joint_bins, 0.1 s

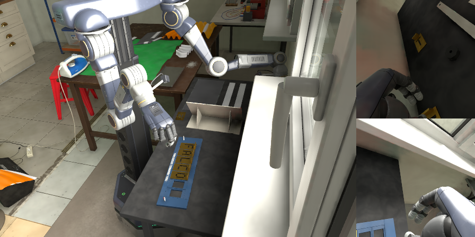R joints 5 15 3 125 -1 -101 0, 439 -243 967, 4 -1 -100, 99 -14 4, 20, tips 15 29 124, 23 65 125, 7 65 125, -10 40 66, -22 39 60. L joints 23 43 36 48 18 -83 -116, 557 435 780, 25 15 -96, -54 84 -1, 23, tips 15 -28 125, 24 -66 125, 6 -66 126, -10 -40 66, -21 -40 59. Torso joints 599. Base. Camera 1010 -740 1579, -58 57 -57, 73 67 -7

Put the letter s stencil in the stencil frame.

128 128 128 128 128 128 128 55 128 128 128 128 128 128 128 128 128 128 128 128 128 128 128 131 132 127 117 128 133 123 62 128 128 128 128 128 128 128 128 128 128 128 128 128 128 128 128 128 128 128
